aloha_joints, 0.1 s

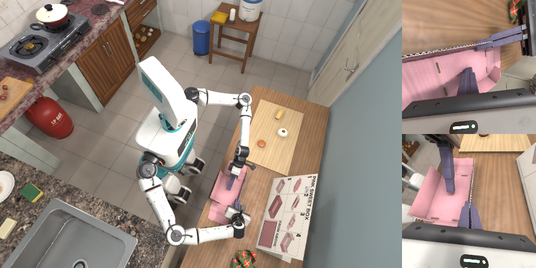R joints 69 39 -83 72 -60 68 -68, 502 -106 19, -16 67 -73, 98 3 -18, 2. L joints 79 31 -101 100 -86 39 65, 432 -49 20, 2 -63 -78, 3 -78 63, 0. Torso joints 314. Base. Camera 424 -457 1356, -20 44 -87, 91 42 0
[1.379, 0.534, -1.767, 1.749, -1.508, 0.679, 1.129, 0.00, 1.205, 0.684, -1.453, 1.257, -1.040, 1.190, -1.185, 0.02, 0.314, 0.000, 0.000, 0.000]

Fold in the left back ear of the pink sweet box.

[1.439, 0.576, -1.718, 1.745, -1.417, 0.776, 1.073, 0.00, 1.196, 0.685, -1.456, 1.256, -1.045, 1.181, -1.191, 0.00, 0.314, 0.000, 0.000, 0.000]
